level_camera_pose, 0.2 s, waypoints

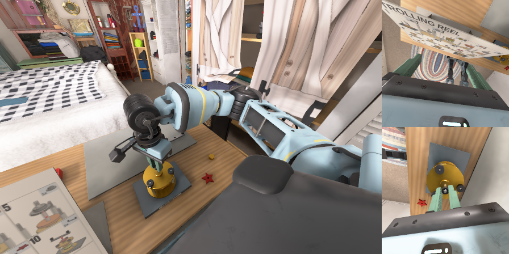R -114 365 247, -1 100 0, -88 -1 47, 17. L -426 165 -32, 0 100 0, 75 0 67, 110. Base. Head -42 39. Camera 503, 0 63 78, 100 0 0
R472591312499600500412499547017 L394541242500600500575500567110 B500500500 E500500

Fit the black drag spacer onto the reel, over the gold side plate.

R472593312499600500413499549009 E498500
